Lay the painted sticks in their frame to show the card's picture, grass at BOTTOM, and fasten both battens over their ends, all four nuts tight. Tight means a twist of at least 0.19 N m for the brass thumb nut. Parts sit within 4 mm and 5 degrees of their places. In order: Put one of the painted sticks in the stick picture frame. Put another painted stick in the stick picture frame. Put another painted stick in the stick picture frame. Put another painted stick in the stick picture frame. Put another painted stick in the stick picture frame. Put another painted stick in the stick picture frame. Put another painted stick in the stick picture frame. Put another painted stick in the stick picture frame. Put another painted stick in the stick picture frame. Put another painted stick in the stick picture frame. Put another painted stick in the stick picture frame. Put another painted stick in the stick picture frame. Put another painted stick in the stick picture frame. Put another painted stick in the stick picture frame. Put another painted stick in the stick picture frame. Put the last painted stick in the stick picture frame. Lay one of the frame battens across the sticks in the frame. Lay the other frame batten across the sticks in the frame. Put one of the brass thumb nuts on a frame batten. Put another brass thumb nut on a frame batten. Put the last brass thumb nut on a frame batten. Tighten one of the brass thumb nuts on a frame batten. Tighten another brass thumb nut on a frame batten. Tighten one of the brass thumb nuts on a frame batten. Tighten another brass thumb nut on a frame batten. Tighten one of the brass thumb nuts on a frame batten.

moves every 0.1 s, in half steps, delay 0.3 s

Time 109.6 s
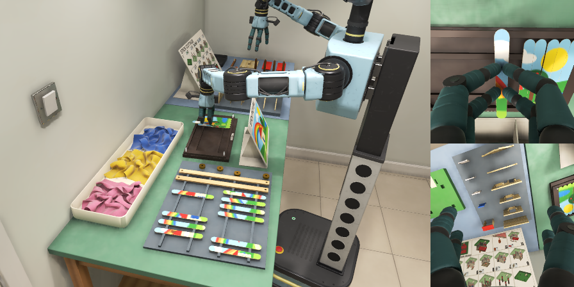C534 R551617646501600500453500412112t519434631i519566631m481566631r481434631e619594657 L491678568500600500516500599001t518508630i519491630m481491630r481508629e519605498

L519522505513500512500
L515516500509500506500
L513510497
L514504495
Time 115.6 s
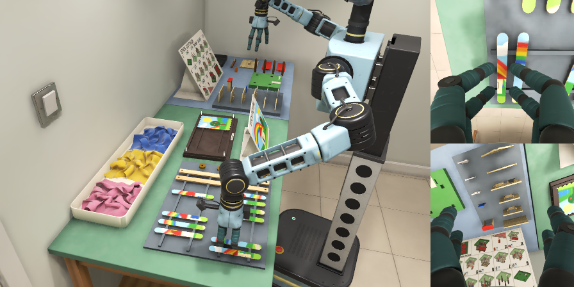C534 R550617646501600500453500412112t519434631i519566631m481566631r481434631e619594656 L511678405501600500519500598018t518517631i519483631m481482631r481518631e581594419

L503498503
hold
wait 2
L511518499500502500500
L517538498499504502500
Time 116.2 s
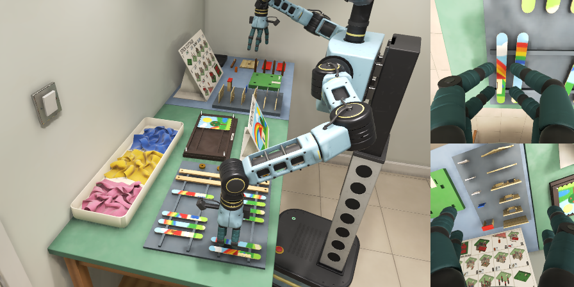C534 R550617646501600500453500412112t519434631i519566631m481566631r481434631e619594656 L511678406501600500518500598018t518517631i519483631m481482631r481518631e581594419

L518550496
L513546499
L508536500
L504524501
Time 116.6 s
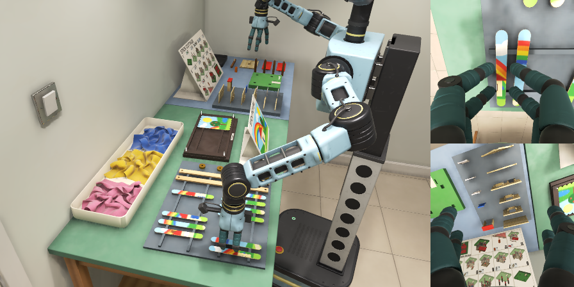C534 R550617646501600500453500412112t519434631i519566631m481566631r481434631e619594656 L513683405501600500520500598018t518517631i519483631m481482631r481518631e581595419

L502512501500500500500
hold
L502500501
hold
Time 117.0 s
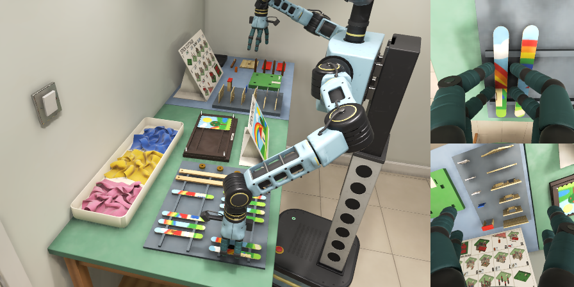C534 R550617646501600500453500412112t519434631i519566631m481566631r481434631e619594656 L514689405501600500520500598018t518517631i519483631m481482631r481518631e579596419

Lt500494500i500506500m500505500r500495500
hold
Li500506500m500505500
Lt500498499i500503498m500502499r500499499
L502496501t500493497i500511495m500509496r500492497
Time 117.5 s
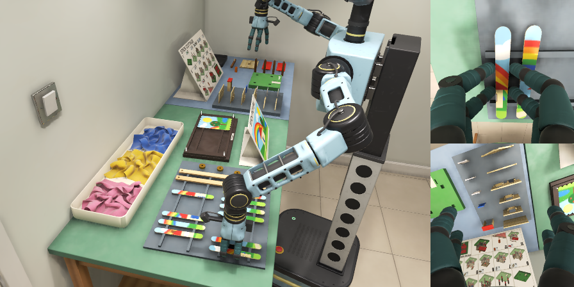C534 R550617646501600500453500412112t519434631i519566631m481566631r481434631e619594656 L514690405501600500520500598015t518515631i519484632m481484631r481516631e579596419

L502490501
L501484502m500508497
L503478505t500496499i500506498m500505498r500495498
L502470515t500497499i500505499m500505499r500495498
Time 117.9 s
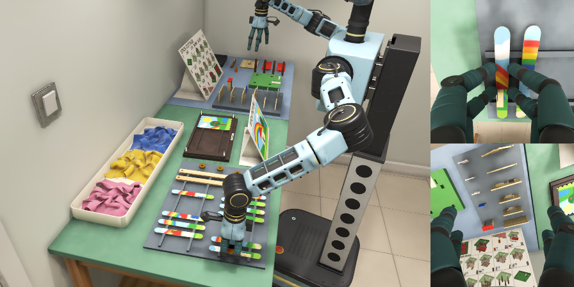C534 R550617646501600500453500412112t519434631i519566631m481566631r481434631e619594656 L514689405501600500520500598008t518512631i519488631m481487630r481513630e579596419

L500462531t500502502i500496503m500498503r500502503e519494499
L496462553t500498499i500504499m500503499r500496499e513494499
L491468572t500502501i500496502m500497502r500502502e506498500
L489476592t500501501
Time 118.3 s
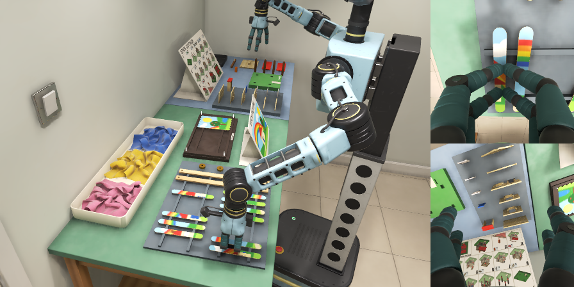C534 R550617646501600500453500412112t519434631i519566631m481566631r481434631e619594656 L514686406500600500520500598000t518508629i519494628m481493628r481507628e581595419

L487480608
L486486621i500498501
L484490626
L484492626502498501500
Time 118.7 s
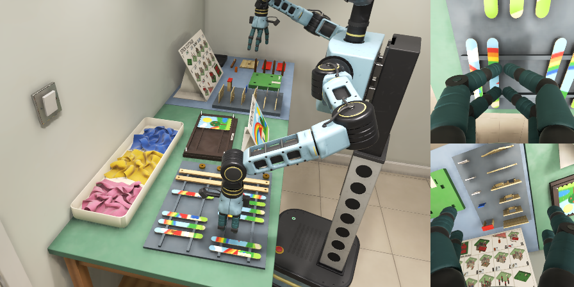C534 R550617646501600500453500412112t519434631i519566631m481566631r481434631e619594656 L512680421500600499520501598002t518509631i519492630m481491630r481508630e582594419

L487492625e448512509
L487492623e445518510
L486494621
L484496620
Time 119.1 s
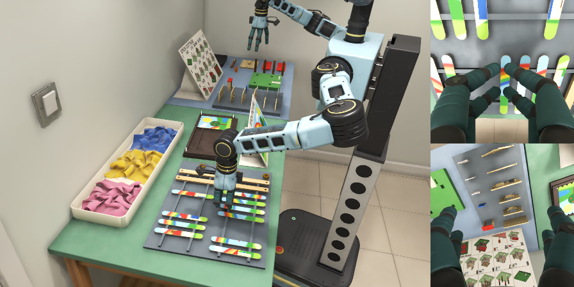C534 R550617646501600500453500412112t519434631i519566631m481566631r481434631e619594656 L508678443500600499519501598003t518510631i519490631m481491631r481509631e577593420

L483498622502498501500
L485498622
L485498622
L485498622
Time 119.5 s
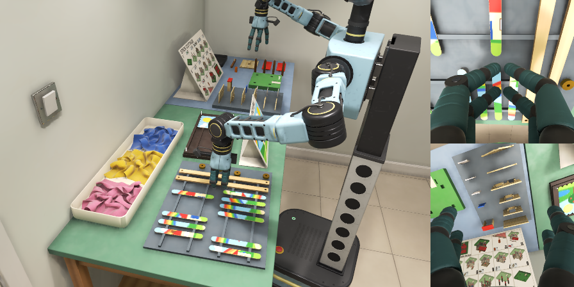C534 R550617646501600500453500412112t519434631i519566631m481566631r481434631e619594656 L505677463500600499519501598003t518510631i519490631m481491631r481509631e566596422

L487496623
L487496623502498501500
L490496622
L490500622
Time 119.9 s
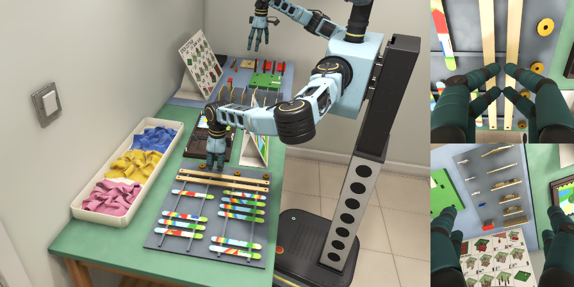C534 R550617646501600500453500412112t519434631i519566631m481566631r481434631e619594656 L502677488501600499518501598003t518510631i519490631m481491631r481509631e550598429

L489502623e425510593
L487502625e431510599
L485502624
L487502625500498500500
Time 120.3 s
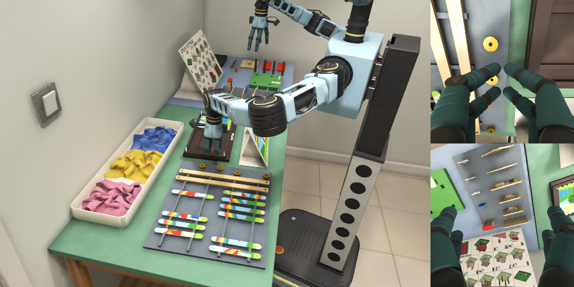C534 R550617646501600500453500412112t519434631i519566631m481566631r481434631e619594656 L499677510501600500517500598003t518510631i519490631m481491631r481509631e535602442

L487502625
L488500619
L488498613
L489498601
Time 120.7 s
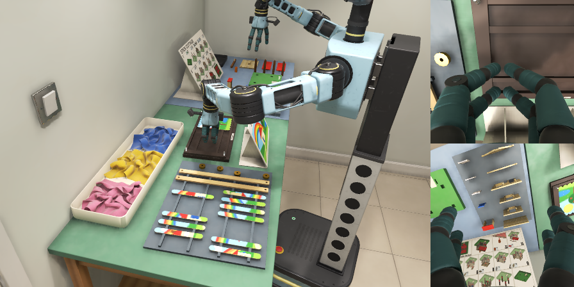C534 R550617646501600500453500412112t519434631i519566631m481566631r481434631e619594657 L496678533501600499517501599003t518510631i519490631m481491631r481509631e523604461

L489500586503500503500
L489500570
L492500554
L494498538
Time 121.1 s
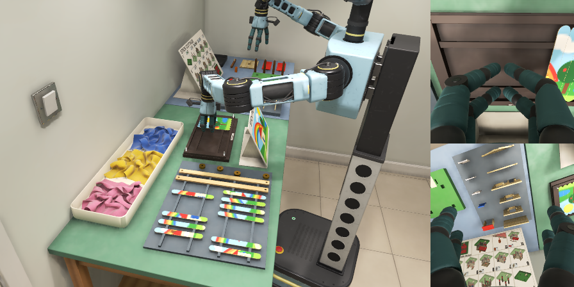C534 R551617646501600500453500412112t519434631i519566631m481566631r481434631e619594657 L493678553502600499516501599003t518510631i519490631m481491631r481509631e518606481

hold
hold
hold
hold
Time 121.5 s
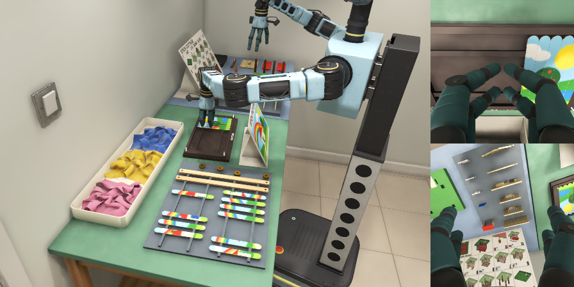C534 R551617646501600500453500412112t519434631i519566631m481566631r481434631e619594657 L492678563501600500516500599003t518510631i519490631m481491631r481509631e518607492

L502500499
hold
Le498482508
Le497468512
Le496460514
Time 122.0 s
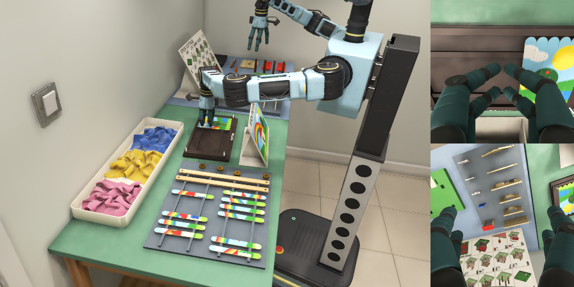C534 R551617646501600500453500412112t519434631i519566631m481566631r481434631e619594657 L492678564501600500516500599003t518510631i519490631m481491631r481509631e518607493

hold
L501498498
hold
hold
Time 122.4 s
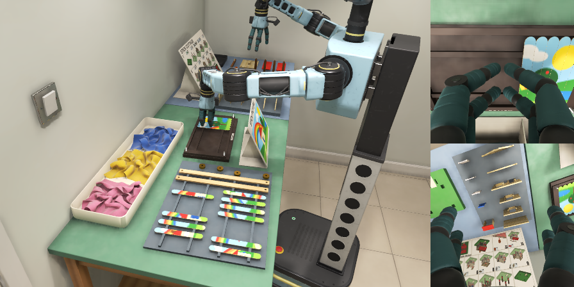C534 R551617646501600500453500412112t519434631i519566631m481566631r481434631e619594657 L492678564500600500516500599003t518510631i519490631m481491631r481509631e518603494

hold
L504498486t500507500i500493500m500493500r500508500
L504498470t500508500i500492500m500492500
L507496446
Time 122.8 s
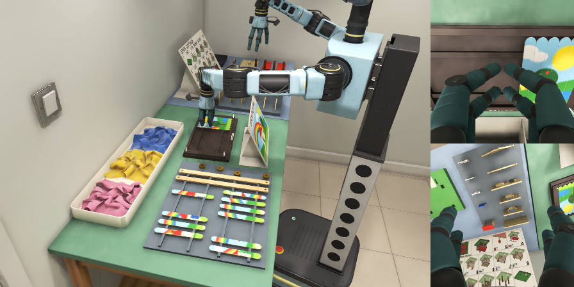C534 R551617646501600500453500412112t519434631i519566631m481566631r481434631e619594656 L492678564501600500516500599003t518510631i519490631m481491631r481509631e518601494

L508496424r500504500
L514496396
L518496372e515484386
L521496356e525482376
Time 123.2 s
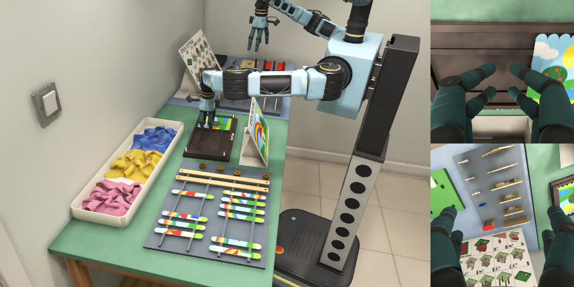C534 R551617646501600500453500412112t519434631i519566631m481566631r481434631e619594656 L492678558500600500516500599018t518517631i519483631m481484631r481516631e518601489

L520496350
L521498348
L523498349
L523500349
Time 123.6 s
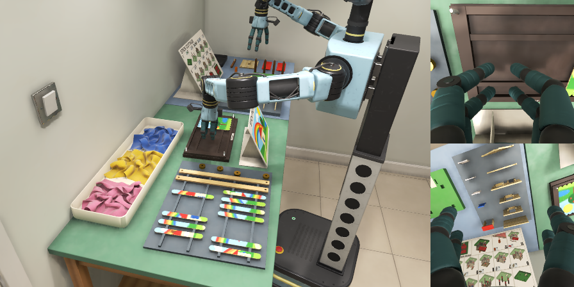C534 R551617646501600500453500412112t519434631i519566631m481566631r481434631e619594657 L495677535500600501516499599019t518518631i519482631m481483631r481517631e520598469

L524502351497502497500
L522502351
L520500350
L520498350498502499500
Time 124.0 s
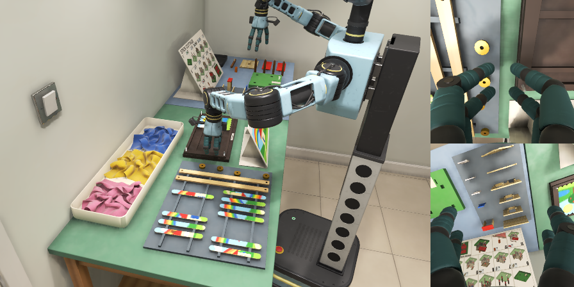C534 R551617646501600500453500412112t519434631i519566631m481566631r481434631e619594656 L499677508500600501517499599019t518518631i519482631m481483631r481517631e532598445

L522498352
L522500351e609510451
L520502350
L521504348
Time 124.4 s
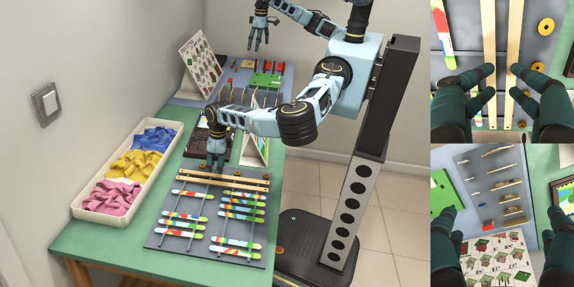C534 R550617646501600500453500412112t519434631i519566631m481566631r481434631e619594656 L503677481500600501518499598019t518518631i519482631m481483631r481517631e551599429

L521504346
L522504344498502499500e572504488
L521502346e558504493
L520504350e547504496
